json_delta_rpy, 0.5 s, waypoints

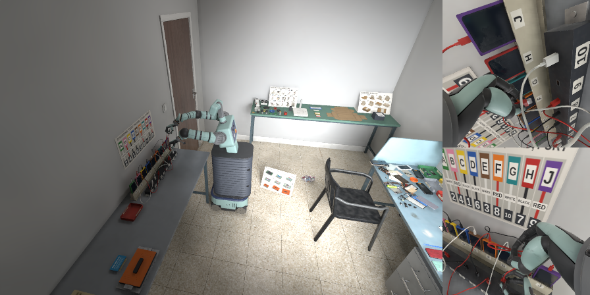R 594 218 1077, 4 58 -81, 100 0 5, 0, tips 15 32 91, 16 43 92, 6 37 56. L 602 226 907, 11 89 -44, -99 13 2, 2, tips 11 -30 104, 20 -43 105, 3 -46 105. Base. Camera -232 1957 2147, 14 -82 -55, -99 -17 -1

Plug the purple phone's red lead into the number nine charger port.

{"right": {"position": {"x": -0.6, "y": -0.2, "z": -60.6}, "rotation": {"roll": -0.1, "pitch": 0.1, "yaw": 0.2}, "thumb": {"thumb_x": 0.3, "thumb_y": 3.0, "thumb_z": -2.0}, "index": {"index_x": 1.0, "index_y": -4.0, "index_z": -2.7}, "middle": {"middle_x": 0.0, "middle_y": 0.1, "middle_z": 0.2}}, "left": {"position": {"x": -0.4, "y": 0.2, "z": -61.4}, "rotation": {"roll": -0.1, "pitch": -0.1, "yaw": 0.0}, "grip": 0.00, "thumb": {"thumb_x": 4.1, "thumb_y": -25.0, "thumb_z": -11.0}, "index": {"index_x": -3.9, "index_y": 14.4, "index_z": -7.5}, "middle": {"middle_x": 1.0, "middle_y": 8.2, "middle_z": -4.5}}, "base": {"forward": 0.0, "left": -0.1, "turn_left": 0.0}}
